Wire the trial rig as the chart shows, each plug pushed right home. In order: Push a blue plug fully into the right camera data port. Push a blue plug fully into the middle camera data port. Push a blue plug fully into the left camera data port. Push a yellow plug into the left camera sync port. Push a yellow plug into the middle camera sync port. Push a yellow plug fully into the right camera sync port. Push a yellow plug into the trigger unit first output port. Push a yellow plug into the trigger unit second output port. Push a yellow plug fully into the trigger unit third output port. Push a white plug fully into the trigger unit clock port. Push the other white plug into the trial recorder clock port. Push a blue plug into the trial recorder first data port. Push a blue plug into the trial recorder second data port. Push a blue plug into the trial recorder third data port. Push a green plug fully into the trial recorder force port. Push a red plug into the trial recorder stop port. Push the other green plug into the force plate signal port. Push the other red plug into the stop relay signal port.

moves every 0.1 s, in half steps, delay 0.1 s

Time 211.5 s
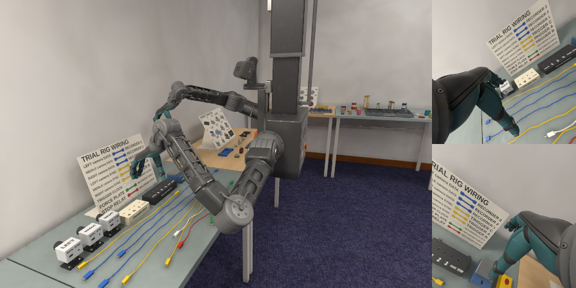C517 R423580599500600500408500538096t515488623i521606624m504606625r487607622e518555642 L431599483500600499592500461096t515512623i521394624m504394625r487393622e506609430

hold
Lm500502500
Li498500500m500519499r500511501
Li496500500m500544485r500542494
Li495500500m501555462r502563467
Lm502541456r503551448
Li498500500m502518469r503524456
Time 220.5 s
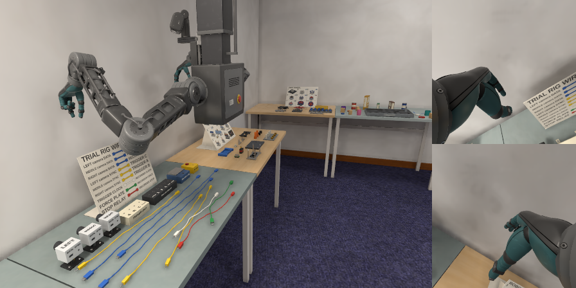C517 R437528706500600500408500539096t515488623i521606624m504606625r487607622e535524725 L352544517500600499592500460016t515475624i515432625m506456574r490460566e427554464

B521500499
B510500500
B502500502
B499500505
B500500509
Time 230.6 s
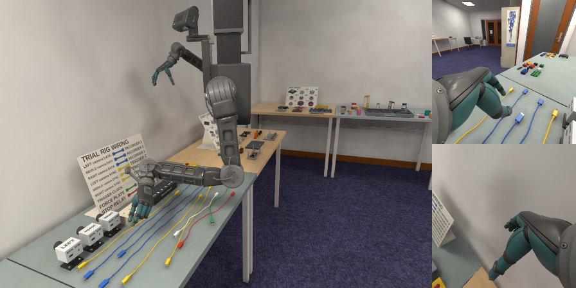C517 R413528669500600500400500502096t515488623i521606624m504606625r487607622e497524723 L413636468458579456442514580017t515476624i515431625m506456574r490460566e508609505

L498540502503464513500
L496546501504466511500
L490552498504474509500
L483556492503484507500
L484548490502492502500
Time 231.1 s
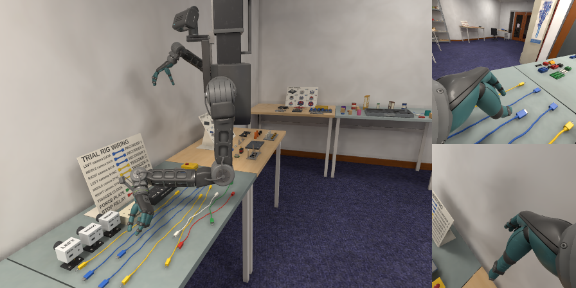C517 R413528669500600500400500502096t515488623i521606624m504606625r487607622e497524723 L412647468465577447420505560017t515476624i515431625m506456574r490460566e498610514

L487534493
L493518496
hold
hold
hold
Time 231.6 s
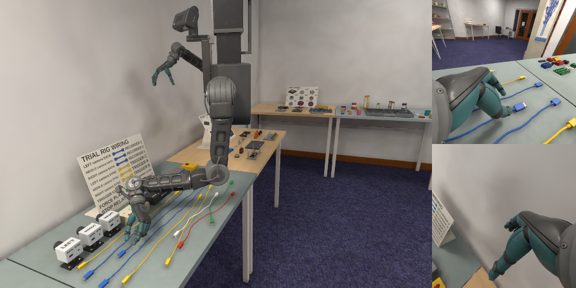C517 R413528669500600500400500502096t515488623i521606624m504606625r487607622e497524723 L409655466466577446418503557017t515476624i515431625m506456574r490460566e493610515

hold
L491502494
L481504485
L472508477
L471514475
L476524480
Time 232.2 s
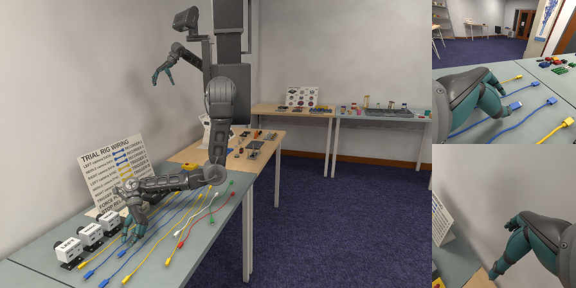C517 R413528669500600500400500502096t515488623i521606624m504606625r487607622e497524723 L406655463466577446418504557017t515476624i515431625m506456574r490460566e490609514

L485528486
L492526492
L497522495
L498512498
hold
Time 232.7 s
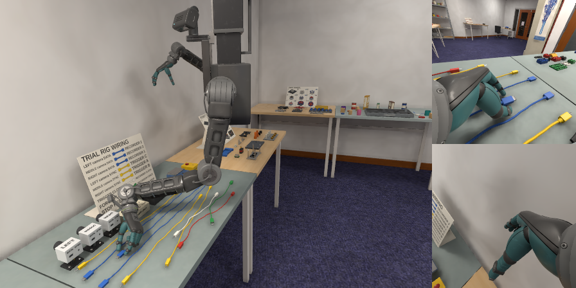C517 R413528669500600500400500502096t515488623i521606624m504606625r487607622e497524723 L402661460466577446418504557017t516475624i515431625m506456575r490460566e485608512

hold
Lt498496500i500505500
hold
Li500505500
Lt498496500i500506500
Lt498496500i500506500
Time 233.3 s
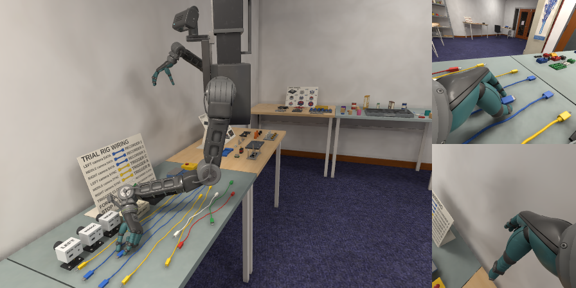C517 R413528669500600500400500502096t515488623i521606624m504606625r487607622e497524723 L401661460465576446418503557012t517473624i515435626m506456574r490460566e485609512

Lt498495500i500506500
Lt498495500i501506500
Lt498497500i501503500
Lt498492497i501508497m500500499r500500499
Lt499485495i502514494m500500497r500500497
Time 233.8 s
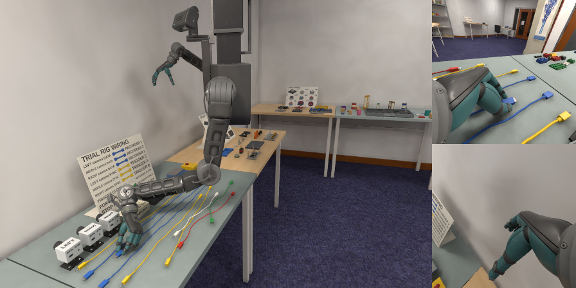C517 R413528669500600500400500502096t515488623i521606624m504606625r487607622e497524723 L401661460465576446418503557007t517471625i516441626m506456574r490460566e485609512

Lt500479493i503518492
Lm500500497r500500497
Lm500500497r500500497
Lm500500497
Lm500500497r500500497
hold
L504494499m500500497r500499497
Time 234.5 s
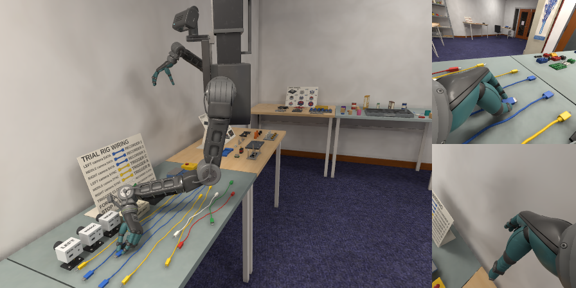C517 R413528669500600500400500502096t515488623i521606624m504606625r487607622e497524723 L401662460465576446418503557005t518470625i516443625m506456569r490460560e485608512

L507476497e512502491
L509456498500504500500t500483495i502515495m500500497r500499498
L508440500500512502500t500489497i501509497m500500497r500499498
L508446502502522502500t500491498i501508498
L505460503501532504500m500499498r500499499e562502471
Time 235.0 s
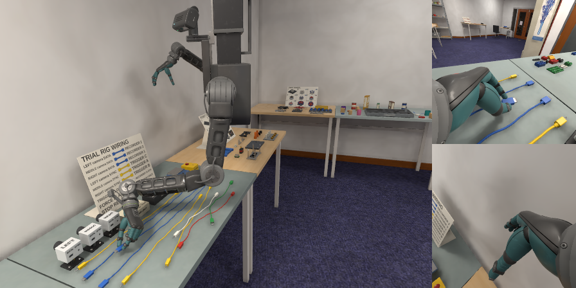C517 R413528669500600500400500502096t515488623i521606624m504606625r487607622e497524723 L403654460463577447420503560005t516469624i516442626m506456565r490458557e489609511

L501474504501538504500t501491498e565496447
L500482508501540504500e565490441
L500488510501542504500i502510496
L499490512501542504500i501509497e561490475
L499494512501540504500
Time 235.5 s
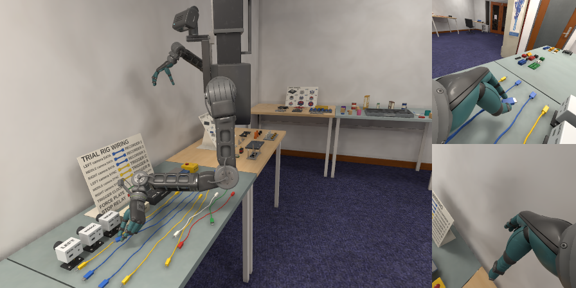C517 R413528669500600500400500502096t515488623i521606624m504606625r487607622e497524723 L403647462446576463443500582006t516469625i516442626m507455563r490457556e505608500

L497494512503540507500t501491497
L497496512503540507500
L499496512501540504500t502490497i502510497
L499498514501540504500t501491498i501509497e544472451
L497498514503540505500
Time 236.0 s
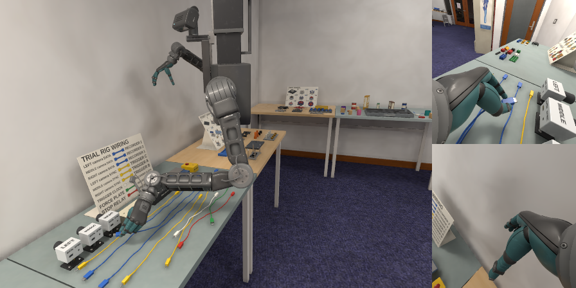C517 R413528669500600500400500502096t515488623i521606624m504606625r487607622e497524723 L402646467434574485474497597006t517469624i516442626m507455563r490457556e518604493

L495498513503542505500
L495498513503540505500t501489497i502510496
L495498513501540504500t501487496i502512495e523460444
L495498511501540504500t501489497i502510497e518458440
L495500511503542505500t501490497i501509497e514456440
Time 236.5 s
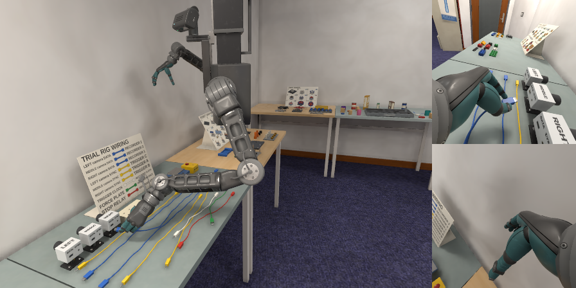C517 R413528669500600500400500502096t515488623i521606624m504606625r487607622e497524723 L401646471431571511509495599006t517469625i516442625m507455563r490457556e526596480

L495504511503540505500t501489497i502511497e507456442
L493508511503540505500t501491498i501510497e496456444
L489508512501540504500t501492498i502509497e487460448
L478510516501534504500t501491498i502510497e475474457
L462514522501524504500i501509497e459494474
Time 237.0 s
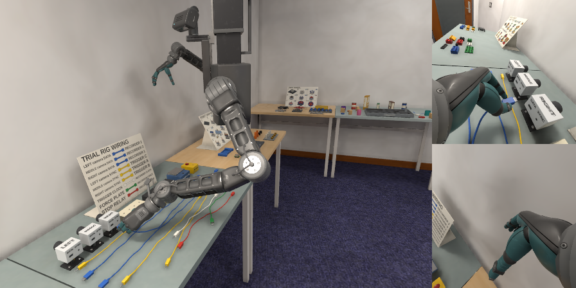C517 R413528669500600500400500502096t515488623i521606624m504606625r487607622e497524723 L400647475436568536544494590006t517469625i516442626m507455563r490457556e527585466

L454514522502514502500
L459512519
L475508511t500490497
L488504506t500491497
L498500502
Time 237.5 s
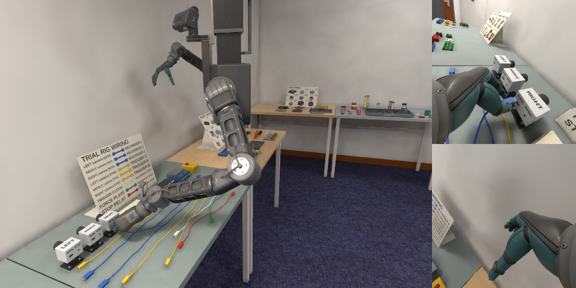C517 R413528669500600500400500502096t515488623i521606624m504606625r487607622e497524723 L392650480440567544554495584006t517469625i516442626m507455563r490457556e518586463

hold
hold
hold
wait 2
L498500502
hold
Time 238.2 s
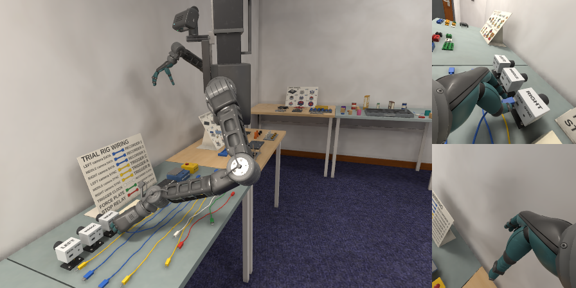C517 R413528669500600500400500502096t515488623i521606624m504606625r487607622e497524723 L391650480440567543554495584006t517469624i516442626m507455563r490457556e517587463

hold
L502500502495498497500t501488497i502511496
L505500505489496493500t501486496i502513495
L506500508485494493500t501488497i502511496
L506500510482492490500t501491498i501508498
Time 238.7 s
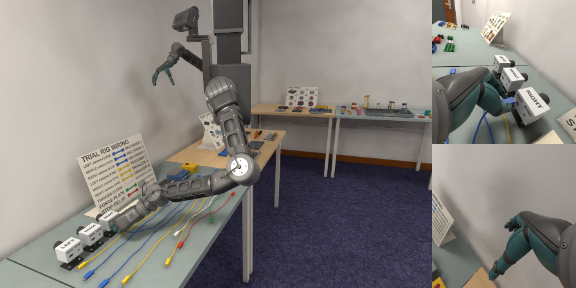C517 R413528669500600500400500502096t515488623i521606624m504606625r487607622e497524723 L392650481441570540553496585006t517469624i516442625m507455563r490457556e517587463

L504500511482492490500
L500500510484494490500
L494500507489496495500t501492498
L490502506
L491502504
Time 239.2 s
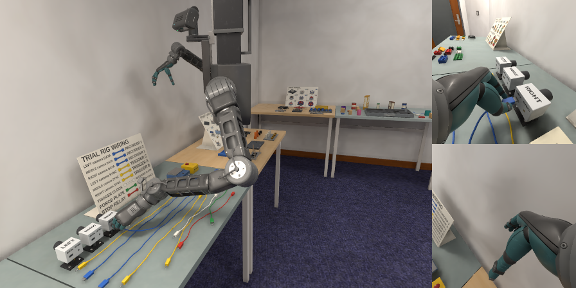C517 R413528669500600500400500502096t515488623i521606624m504606625r487607622e497524723 L392650482444578527548505587006t518469624i516441626m507455563r490457556e516590467

hold
Lt501490497i502512496
Lt501488497i502513495
L497498503t502486496i503515494
Lt502484495i503516494
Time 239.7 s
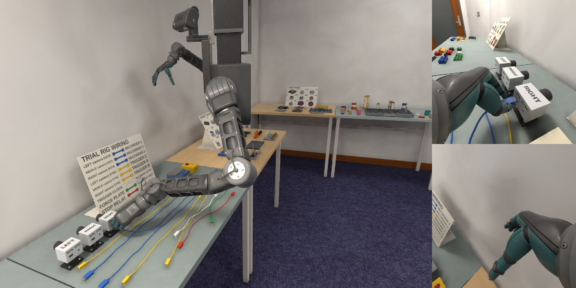C517 R413528669500600500400500502096t515488623i521606624m504606625r487607622e497524723 L391651483444579526548505588005t517469624i516442626m507455563r490457556e515591467

Lt502482494i503517493
Lt502481494i503518493
hold
L495500503503500497500t503471488i505528486m500500501
L493498505507500489500t505461480i508538477
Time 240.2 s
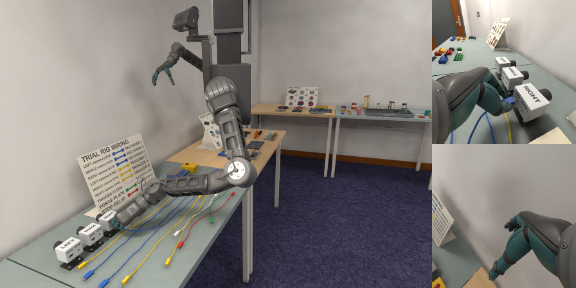C517 R413528669500600500400500502096t515488623i521606624m504606625r487607622e497524723 L391651483444579526548505588005t517468624i516442626m507455563r490457556e515591467

L490498506507500487500t505460479i508539475
L488498508i509540475m500500499
L490500510i509540475
L487500511
L485500511e487502501
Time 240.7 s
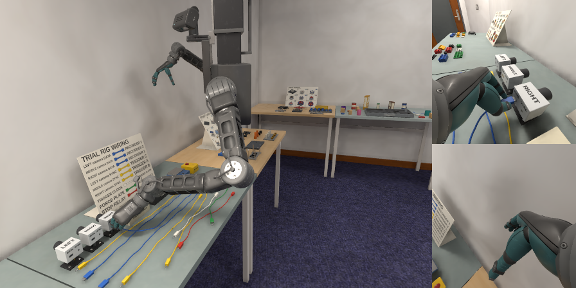C517 R414528669500600500400500502096t515488623i521606624m504606625r487607622e497524723 L391651483449582528548499588003t517467624i516442625m507455563r490457556e512590465

L483500512502500500500
L481500512
L480500514
L478500514t505461479
L478498514
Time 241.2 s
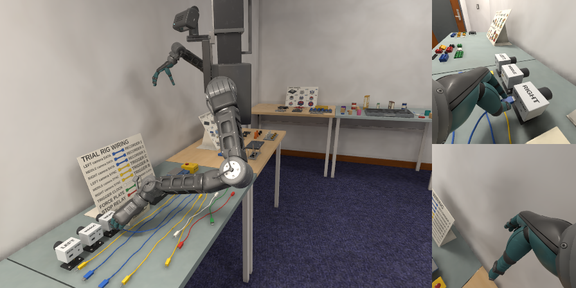C517 R414528669500600500400500502096t515488623i521606624m504606625r487607622e497524723 L391651483450582528547499588003t516467624i516442625m507455563r490457556e511590465

L478498514
hold
hold
hold
hold
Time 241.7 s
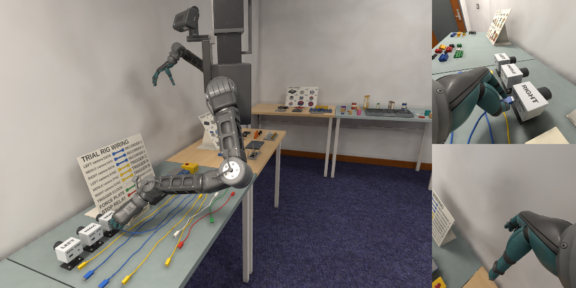C517 R414528669500600500400500502096t515488623i521606624m504606625r487607622e497524723 L390651484450582527547499588003t513466623i516441626m507455563r490457556e510590466

hold
hold
L494500509t508472488i507534483
L498500502502500500500t503490497i502513496
L498500502t500501500i500499500
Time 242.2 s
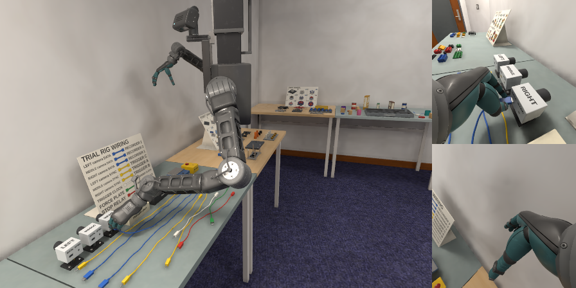C517 R413528669500600500400500502096t515488623i521606624m504606625r487607622e497524723 L389651484450582528547499588002t510464623i515440626m507455563r490457556e510590466

L500500502500500500500t500503500i500497500
L506502501t500504500i499495500
L513502499
L522500495
L524498493
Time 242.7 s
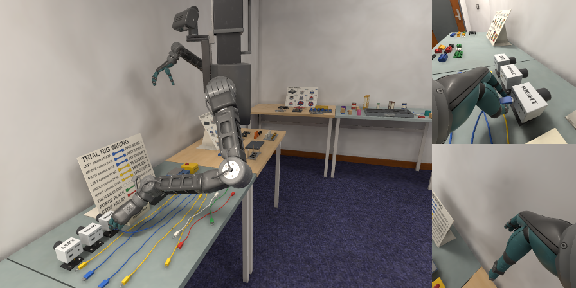C517 R413528669500600500400500502096t515488623i521606624m504606625r487607622e497524723 L390651484450582528547499588009t510469623i515435626m507455563r490457556e511590465

L522500495
L515502497
Li500501499
hold
Lt502501501m500501505r500502504
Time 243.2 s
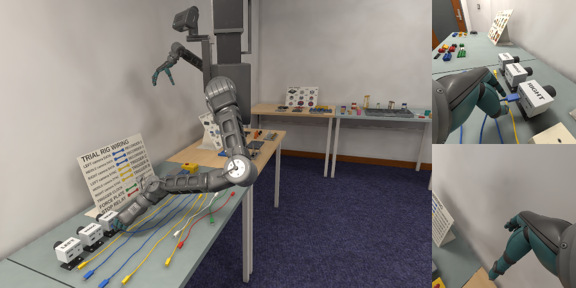C517 R413528669500600500400500502096t515488623i521606624m504606625r487607622e497524723 L395651482450582528547499588010t510470623i515434626m507455563r490457556e515588464

Lt504501501m500501504r500503506
Li500501500m500501508r500502508
Lm500500505
Lt501500500m500500503r500500504
L500502498t501496500i500505500m499500504
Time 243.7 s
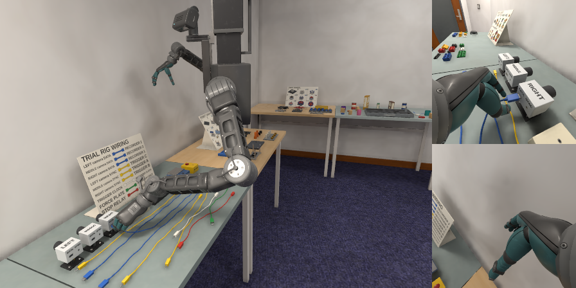C517 R413528669500600500400500502096t515488623i521606624m504606625r487607622e497524723 L395651482450582528547499588010t514471624i515435625m507457570r490460564e515588464

L499508494e497496495
L499510494i501505500
Lt501497501i501506500
L498502500i501505500
L498500500t500497500i500506500
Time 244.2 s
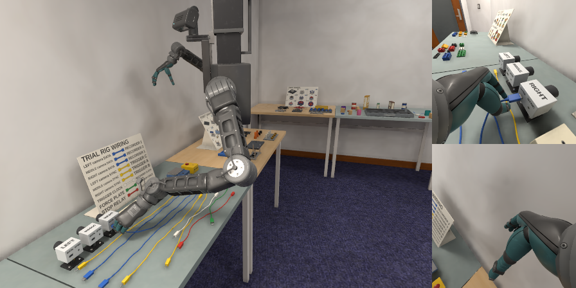C517 R413528669500600500400500502096t515488623i521606624m504606625r487607622e497523723 L395652481450582528547499588003t515467624i516441626m506457574r490460566e515588464

L497498505t500495500i500506500
L497496512t500494500i501506500
L494496517
L490498518t501496498i502508497
L483500519t502488495i503517494m500500498r500499498
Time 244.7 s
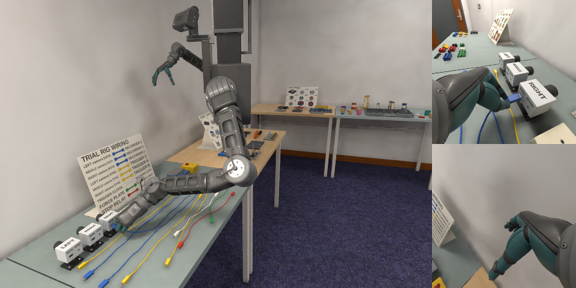C517 R413528669500600500400500502096t515488623i521606624m504606625r487607622e497523723 L395652482450582527546499589000t515462625i516444627m506457574r490460566e514589464

L479500520t502482493i504524491m501500497r500500497
L477498521t503480493i505526490
L474496523m500500497r500500497
Lm500500497r500500497
Lm500500497
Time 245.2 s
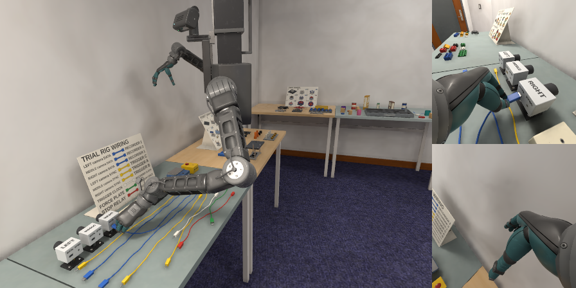C517 R414529668500600500400500502096t515488623i521606624m504606625r487607622e497523723 L394653483451583526545499589000t514461624i516445626m507456571r490460562e513590466

L479492520t503481492m500500497r500500497
L485490513
L490488508m500500497r500499497
L493488505
L495492505m500500497
